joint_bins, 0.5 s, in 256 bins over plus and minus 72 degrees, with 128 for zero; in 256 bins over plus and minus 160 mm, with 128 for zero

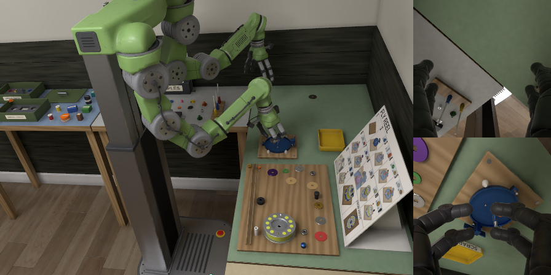R joints -43 6 21 89 132 131 45, 425 121 87, 16 14 -98, -65 76 0, 21, tips 18 -18 131, 18 18 131, -18 18 131, -18 -19 130. L joints 49 -27 89 52 116 153 -158, 333 485 179, 0 0 -100, 70 -71 0, 126, tips 18 74 147, 18 -74 147, -18 -74 147, -18 74 147. Torso joints 748. Base. Camera 538 -1178 1041, -24 78 -58, 97 21 -12

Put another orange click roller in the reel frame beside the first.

134 109 125 146 124 124 157 41 128 128 128 128 128 128 128 128 128 128 128 128 128 128 128 128 128 128 128 255 128 128 128 128 128 128 128 128 128 128 128 128 128 128 128 128
